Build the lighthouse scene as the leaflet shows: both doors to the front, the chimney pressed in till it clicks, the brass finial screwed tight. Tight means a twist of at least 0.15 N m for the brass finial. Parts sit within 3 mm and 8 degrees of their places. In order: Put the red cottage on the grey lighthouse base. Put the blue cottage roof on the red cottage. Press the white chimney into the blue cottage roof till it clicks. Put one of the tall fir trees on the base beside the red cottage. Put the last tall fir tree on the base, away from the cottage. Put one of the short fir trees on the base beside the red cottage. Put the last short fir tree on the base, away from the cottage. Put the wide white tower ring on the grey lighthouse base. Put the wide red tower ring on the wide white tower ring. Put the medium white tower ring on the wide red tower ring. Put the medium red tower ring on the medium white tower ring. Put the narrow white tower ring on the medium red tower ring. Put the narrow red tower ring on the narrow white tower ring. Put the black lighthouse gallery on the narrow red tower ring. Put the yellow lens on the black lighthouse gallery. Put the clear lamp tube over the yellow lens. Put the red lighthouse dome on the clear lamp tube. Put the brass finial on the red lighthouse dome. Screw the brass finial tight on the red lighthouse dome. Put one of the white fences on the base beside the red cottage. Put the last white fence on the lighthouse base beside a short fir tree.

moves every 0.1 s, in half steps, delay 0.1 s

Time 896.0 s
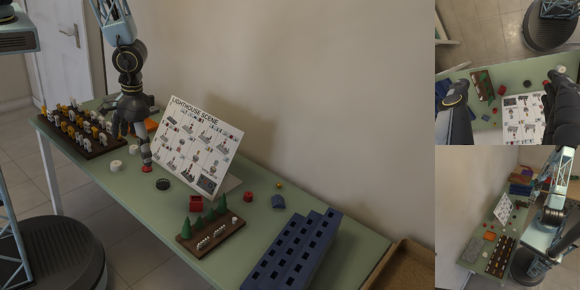C533 R448656481500600500444500583152t500408676i530590678m500590678r470590678e402480487

hold
B503500495
B511500483
B521499467
R503502500 B531499452
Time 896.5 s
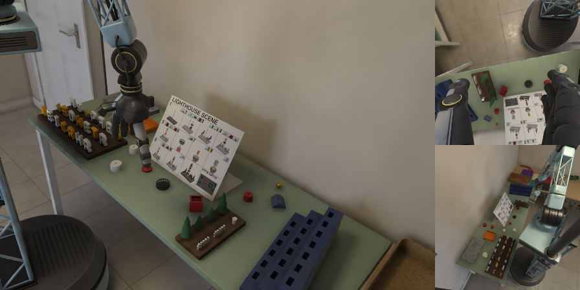C533 R448655477500600500449500586152t500408676i530590678m500590678r470590678e404480485

R500500497 B538498442
B541498436
R499500498 B541498435
B539498440
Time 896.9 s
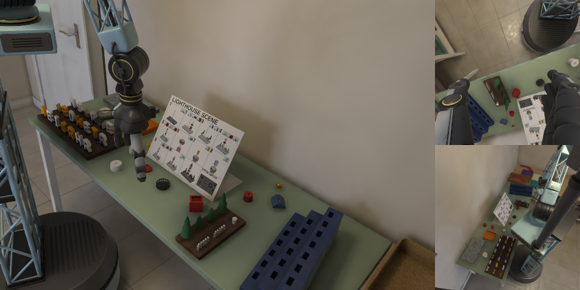C533 R451655461500600500464500593152t500408676i530590678m500590678r470590678e407480477

B533498448
B524499462
B514499480
R498498501
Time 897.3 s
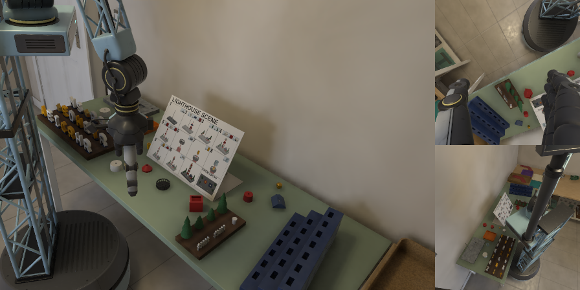C533 R450656451500600500476500597152t500408676i530590678m500590678r470590678e409480472

R501498504
hold
R500500500
hold
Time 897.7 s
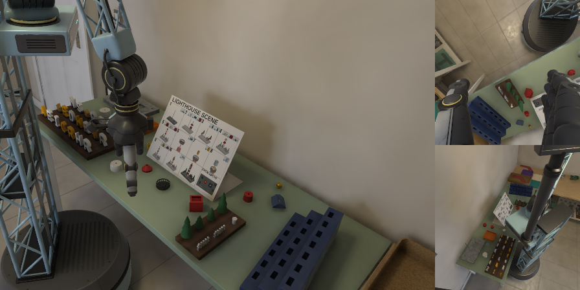C533 R451655452500600500476500597152t500408676i530590678m500590678r470590678e410480472

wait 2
Ri500502499r500502499
Ri500511495r500511495
Ri500517491r500517491
Ri500523487r500523487
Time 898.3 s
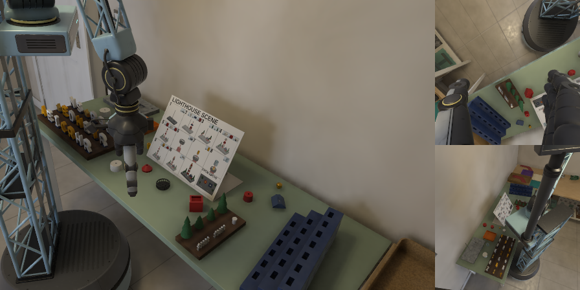C533 R451656451500600500476500597152t500408676i530596676m500590678r470596676e410480472

Ri500521487r500521487
Ri500518487r500518487
Ri500511491r500511491
hold
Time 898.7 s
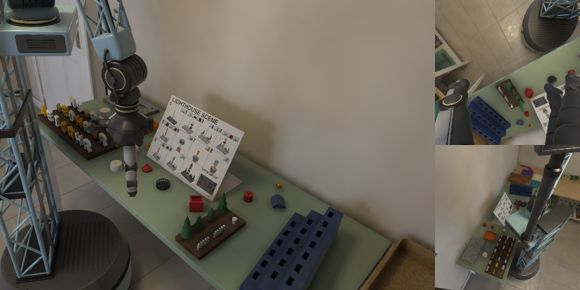C533 R451656451500600500476500597152t500407676i530621660m500590678r470621660e410480472

hold
R508480509503502500500t500504500m500497500
R520462520505506503500t500507500m500493500
R540460537506512519500t500510500m500491500e517492520
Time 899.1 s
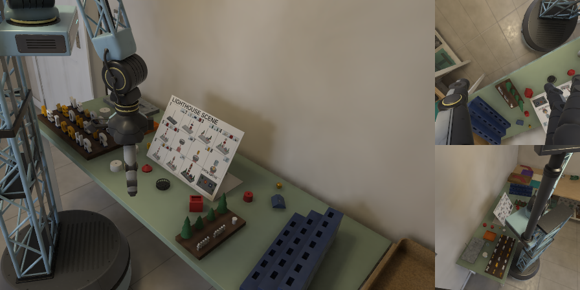C533 R452653453500600501477499597152t500410676i530625657m500588678r470625657e408478473

R558472555503518534500t500510500m500490500e554518519
R580484571503520540500t500510499m500490499e585534527
R588494583503520534500t500508499m500489499e597542535
R588498596505516515500t500507500m500490500e573528535
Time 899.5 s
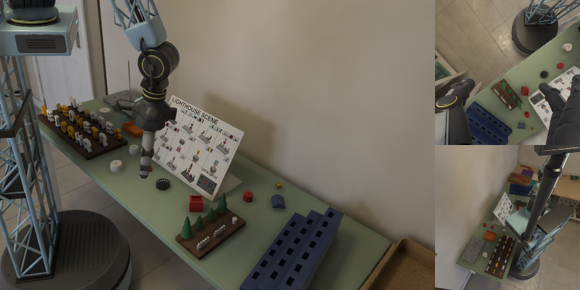C533 R464647465479598505490493599130t500422676i530625657m500575678r470625657e422482479

R583502602505510490500t500506500m500490500
R576510600507504468500t500507500m500489500
R571518594506500452500t500507500m500488500
R563528585507498447500t500508500m500488500e478502477
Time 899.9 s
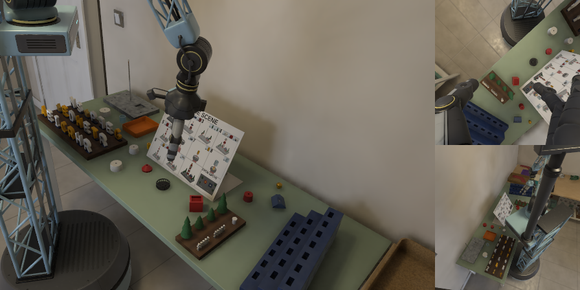C533 R481649486489599510496490599109t500429676i530625657m500562678r470625657e427482484

R555538576507498447500t500508500m500489500e482520460
R545550564506498449500t500509500m500489500e506532471
R537566558507496457500t500509499m500489500
R524568546505496469500t500509499m500488500
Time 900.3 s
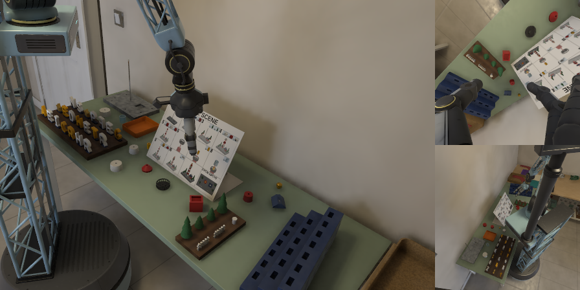C533 R493658501523596514490488599087t500438676i530625657m500548678r470625657e430488480

R508558522503498482500t500509500m500495500
R500536506t500509500m500495500
Rt500510500
Rt500511500
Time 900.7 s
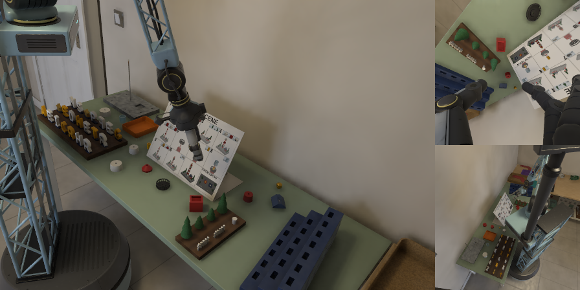C533 R495668506533593516488487598069t500448676i530625657m500540678r470625657e437494483

Rt500502500m500496500
Rt500509499i500495504m500483497r500495504
Rt500502500i500500501m500501500r500501500
R500504500t500505500i500501499m500504500r500501499
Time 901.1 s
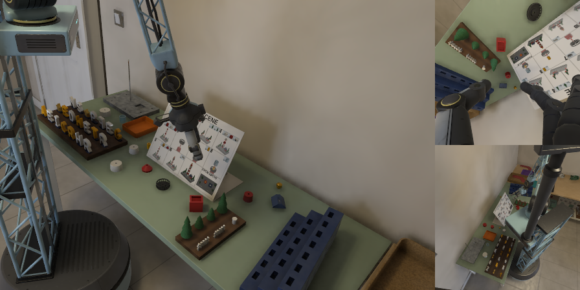C533 R495668506533593516487487598052t500456676i530623659m500531677r470623659e437494483

R500510500e497512497
R500522500e497522497
R500532500e496534498
R500540500e500542500
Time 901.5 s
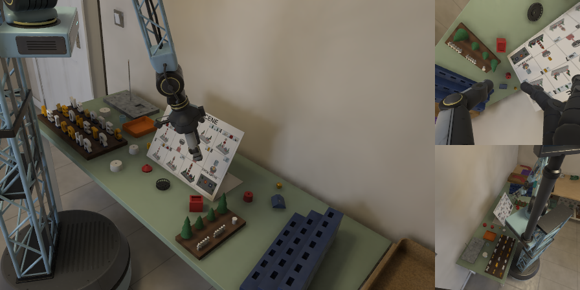C533 R495672506533593516487487598056t500459676i530624657m500538678r470625657e437499482

R500550500e506548500
R500552500e508550501
R500548500e504546502
R500542500e498542501
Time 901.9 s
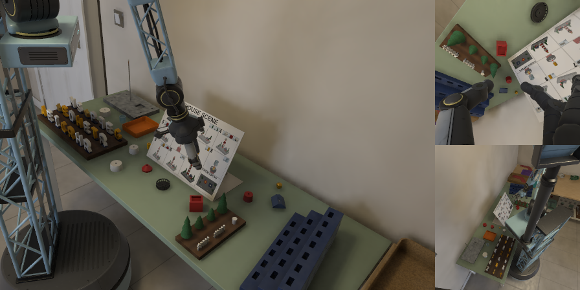C533 R495682506533593516487487598056t500459676i530625657m500538678r470625657e438509482

R498544501e500544500
R500542500e500542500
R500542500e501542502
R500540500e498540501
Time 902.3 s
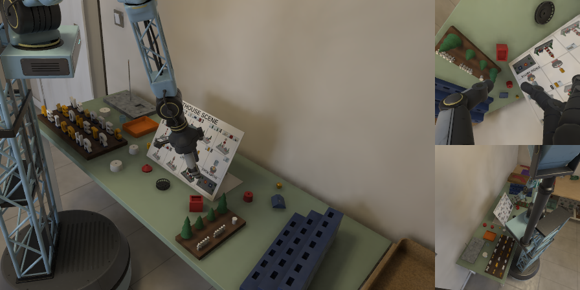C533 R496691506533593516487487598056t500459676i530625657m500538678r470625657e438518482

R498542501e498542501
R500546500e500546500
R500546500e500546500
R500546500e500546500
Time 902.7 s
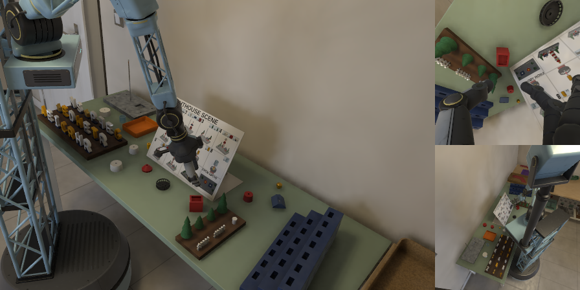C533 R495701506533593516487487598056t500459676i530625657m500538678r470625657e438527483

R500544500e500544500
R500542500e500544500
R500540500e497540500
R500542500e498542501
